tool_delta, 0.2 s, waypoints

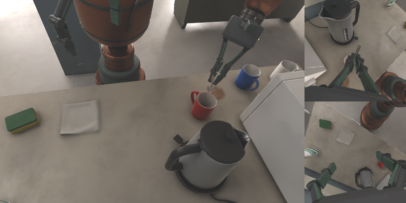R -114 276 385, 0 100 0, 54 0 84, 138. L 240 428 420, -32 85 -41, -77 2 63, 6. Camera 643, 6 81 59, 100 -8 0

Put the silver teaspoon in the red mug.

R500500500 L497494500500501496495
